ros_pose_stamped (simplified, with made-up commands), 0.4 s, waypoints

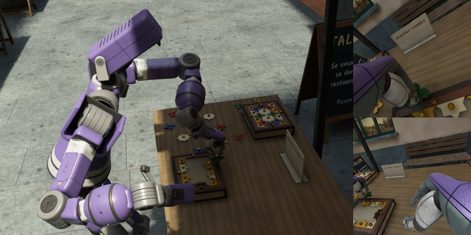R 336 -346 212, -5 71 -71, 100 7 0, 15, tips 15 26 124, 15 68 125, 6 44 74, -10 40 66. L 450 5 101, 0 0 -100, -94 -33 0, 0, tips 15 -36 124, 16 -58 125, 7 -44 66, -10 -42 58. Base. Camera 438 -1413 1135, -8 85 -51, 100 4 -9
right_pose: {position: {x: 0.3357, y: -0.3463, z: 0.2124}, orientation: {x: -0.631, y: -0.674, z: -0.263, w: 0.280}}
right_gripper: {position: 0.0148}
right_thumb: {thumb_x: 0.0151, thumb_y: 0.0259, thumb_z: 0.1244}
right_index: {index_x: 0.0155, index_y: 0.0677, index_z: 0.1254}
right_middle: {middle_x: 0.0065, middle_y: 0.0437, middle_z: 0.0741}
right_ring: {ring_x: -0.0100, ring_y: 0.0402, ring_z: 0.0657}
left_pose: {position: {x: 0.4504, y: 0.0050, z: 0.1012}, orientation: {x: 0.817, y: -0.577, z: 0.001, w: 0.000}}
left_gripper: {position: 0.0005}
left_thumb: {thumb_x: 0.0150, thumb_y: -0.0359, thumb_z: 0.1243}
left_index: {index_x: 0.0158, index_y: -0.0583, index_z: 0.1253}
left_middle: {middle_x: 0.0067, middle_y: -0.0445, middle_z: 0.0656}
left_ring: {ring_x: -0.0104, ring_y: -0.0419, ring_z: 0.0575}
base: {forward: 0.0000, left: 0.0000, turn_left: 0.000}

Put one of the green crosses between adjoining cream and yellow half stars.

right_pose: {position: {x: 0.3353, y: -0.3464, z: 0.2122}, orientation: {x: -0.631, y: -0.674, z: -0.263, w: 0.280}}
right_gripper: {position: 0.0152}
right_thumb: {thumb_x: 0.0148, thumb_y: 0.0258, thumb_z: 0.1244}
right_index: {index_x: 0.0153, index_y: 0.0681, index_z: 0.1253}
right_middle: {middle_x: 0.0064, middle_y: 0.0438, middle_z: 0.0743}
right_ring: {ring_x: -0.0099, ring_y: 0.0403, ring_z: 0.0654}
left_pose: {position: {x: 0.4041, y: -0.0272, z: 0.0841}, orientation: {x: 0.835, y: -0.551, z: 0.001, w: 0.001}}
left_gripper: {position: 0.0003}
left_thumb: {thumb_x: 0.0159, thumb_y: -0.0436, thumb_z: 0.1219}
left_index: {index_x: 0.0168, index_y: -0.0496, index_z: 0.1224}
left_middle: {middle_x: 0.0067, middle_y: -0.0445, middle_z: 0.0635}
left_ring: {ring_x: -0.0104, ring_y: -0.0426, ring_z: 0.0562}
base: {forward: -0.0003, left: -0.0002, turn_left: 0.000}
